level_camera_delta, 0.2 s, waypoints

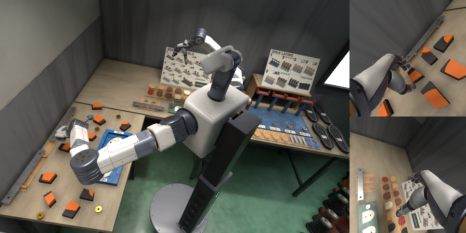R 148 689 1304, 0 100 0, -71 0 71, 96, tips 15 -12 123, 21 106 124, 4 106 125, -13 107 122, -28 104 102. L -425 983 760, -5 100 2, 90 6 -44, 52, tips 15 -14 125, 24 -80 125, 6 -80 126, -10 -40 66, -21 -39 60. Camera 1066, 11 68 73, 99 -16 0

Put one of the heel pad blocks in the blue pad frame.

R500500500 L487505501500483501499t500500500i500500500m500501500r500500500l500500500
